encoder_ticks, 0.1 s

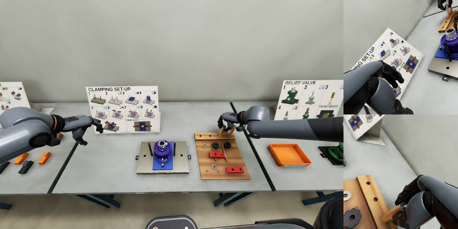R joints 71 85 -112 107 50 -9 43, 556 -333 98, 0 0 -100, 89 45 0, 16, tips 17 29 124, 25 62 125, 6 61 125, -13 40 67. L joints -27 92 12 132 80 -41 7, 458 321 223, 0 0 -100, -85 53 0, 57, tips 17 -10 124, 27 -84 125, 6 -84 125, -13 -40 67. Torso joints 791. Base. Head -4 47. Camera 130 -5 687, 68 -4 -73, -6 -100 0
2855,3020,778,3263,2612,1945,2533,16,17,29,124,25,62,125,6,61,125,-13,40,67,1745,3099,2183,3555,2955,1586,2123,57,17,-10,124,27,-84,125,6,-84,125,-13,-40,67,791,0,0,2048,2006,2582

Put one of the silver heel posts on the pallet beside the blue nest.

2854,3020,779,3263,2611,1945,2534,0,20,55,115,24,50,121,6,51,120,-13,40,64,1744,3099,2184,3556,2955,1585,2122,57,17,-9,124,27,-84,125,6,-84,125,-13,-40,67,791,0,0,2048,2005,2582
